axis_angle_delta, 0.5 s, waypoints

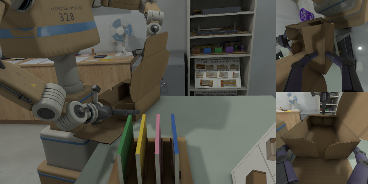R 321 -161 840, 9 95 -31, 100 -10 0, 126, tips 0 -93 134, 0 90 136. L 348 78 884, -7 -59 -81, 8 80 -59, 22, tips 0 19 146, 0 -20 147. Base. Camera 683 -842 1169, -35 88 -33, 94 34 -7

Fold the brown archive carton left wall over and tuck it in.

right position: 0.0 0.4 0.0; rotation: 0.49 0.75 -0.45 0.2; thumb: 0.0 0.9 0.6; index: 0.0 -1.2 0.7
left position: -0.1 -0.9 -2.5; rotation: 0.99 -0.11 0.00 28.7; gripper: 0.8; thumb: 0.0 0.0 0.0; index: 0.0 0.3 0.0
base: 0.0 0.0 0.0
